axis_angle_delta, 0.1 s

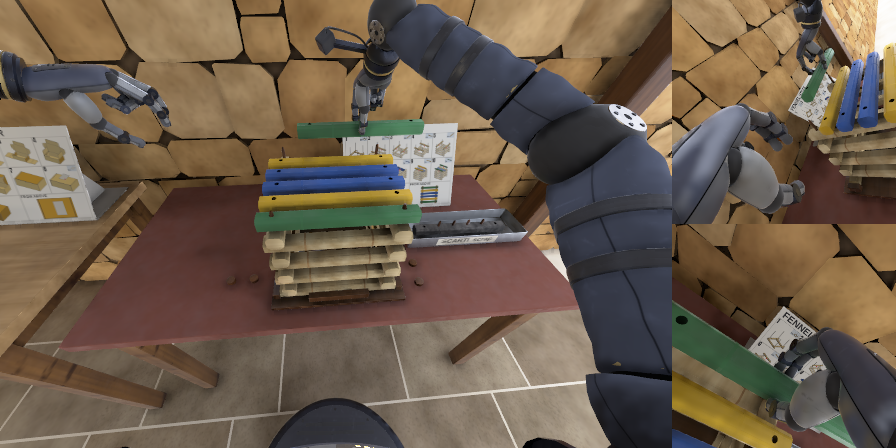R 691 -71 352, -1 0 -100, 100 7 -1, 28, tips 15 25 125, 24 68 126, 7 69 125, -10 43 56, -22 41 51. L 548 332 402, 27 -37 -89, -52 72 -45, 44, tips 15 -17 124, 24 -76 125, 6 -76 125, -10 -40 66, -21 -39 59. Base. Head -1 45. Camera 132 -1 569, 71 -1 -71, -2 -100 0

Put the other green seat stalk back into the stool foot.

right position: 0.6 4.9 -0.4; rotation: 0.08 -1.00 0.04 0.4; gripper: 1.4; thumb: 0.3 2.3 -0.7; index: -0.2 -1.1 -0.3; middle: -0.1 -1.0 -0.4; ring: 0.0 -0.1 0.0; little: 0.1 0.0 0.1
left position: 0.0 0.0 0.0; gripper: 4.4; thumb: 0.0 0.0 0.0; index: 0.0 0.0 0.0; middle: 0.0 0.0 0.0; ring: 0.0 0.0 0.0; little: 0.0 0.0 0.0
base: 0.0 0.0 0.0
